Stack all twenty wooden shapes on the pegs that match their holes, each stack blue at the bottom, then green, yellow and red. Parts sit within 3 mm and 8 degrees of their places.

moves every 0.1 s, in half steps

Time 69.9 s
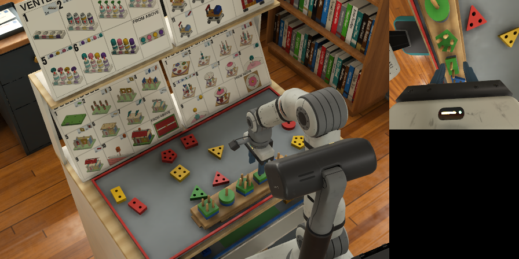C548 R533841514500600500458500591044e559717454

R410482478500570500500
R408494480500574500500
R408498480500574502500
R408502480500576502500
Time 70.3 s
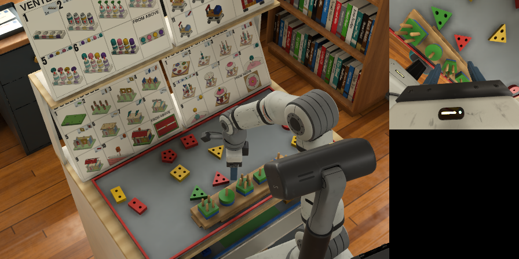C548 R513839510501600500509500600066e553717453

R408504480498576502500
R408514480498574502500
R412524480500572500500
R420546479500564500500
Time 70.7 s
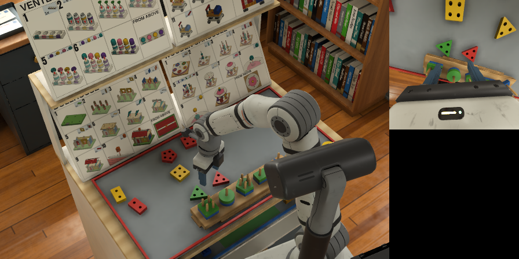C548 R494841505501600500560499580066e543721456

R434564483500550502500
R460560491500530502500
R484544496
R498522498500502502500
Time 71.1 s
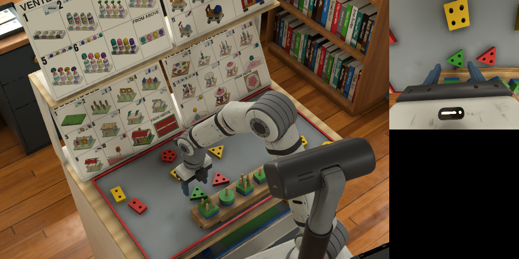C548 R484853503501600500578499563066e532726461

R500508500
hold
hold
R502526500
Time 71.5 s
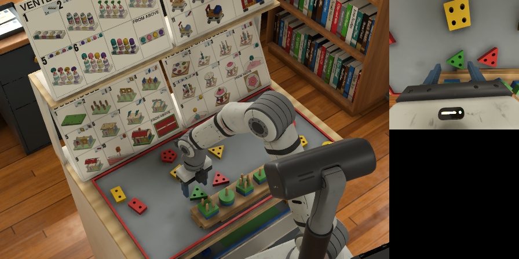C548 R484854503500600500578500563066e532726462

R502550500
R500550500
R500530500500500500484
R500514500
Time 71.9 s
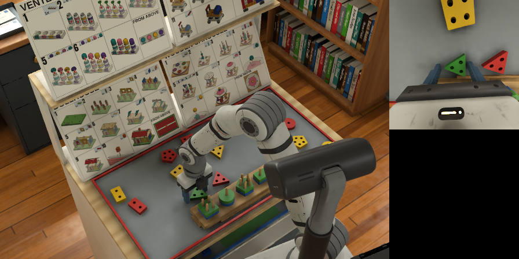C548 R484863502500600500578500563061e527730466

R500506500
hold
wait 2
R500498500500500500496
R500494500
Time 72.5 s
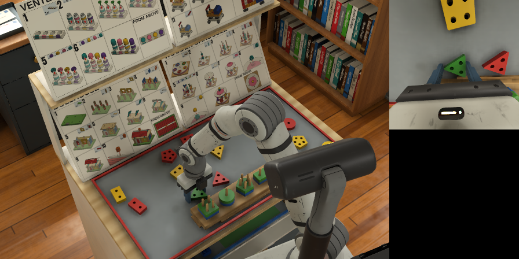C548 R484864503500600500578500563054e527730466

R500484500
R506460502500502500500
R514436506500508500500
R538416513500528500500
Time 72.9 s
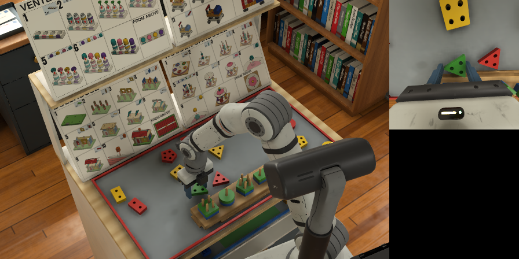C548 R486856503500600500579500561054e532727463

R564410521500550500500
R587426528500568500500
R599450534498578498500
R605472538498580498500
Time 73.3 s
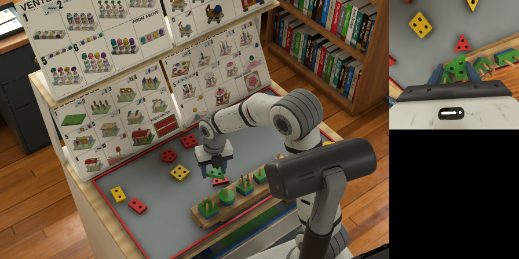C548 R502840509499600500598501519054e548719456

R609486540500580498500
R611494540500582498500
R611500540500582498500
R611502540500582498500
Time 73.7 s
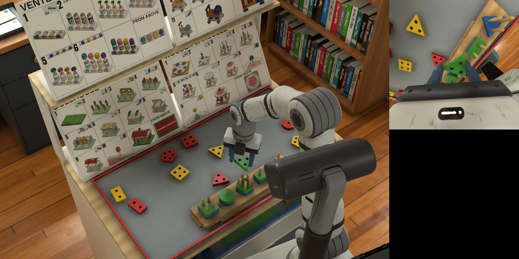C548 R525838518499600499592501460054e557717456

R613504538500580498500
R615506538500568498500
R609510538502552498500
R583514530502532498500
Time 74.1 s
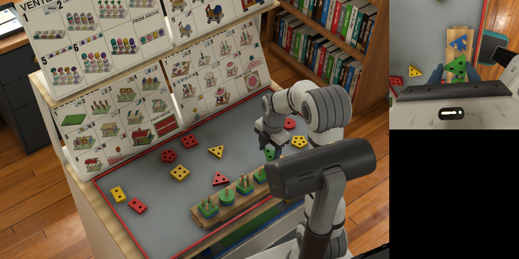C548 R549839526499600500561501421054e564718459

R552516519
R524512510500502498500
hold
hold
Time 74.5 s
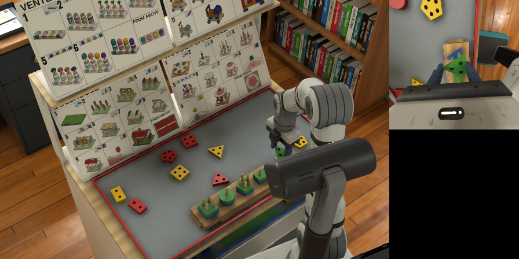C548 R556841529500600500557500418054e565718462

hold
R500506500
R502512500
R502516500
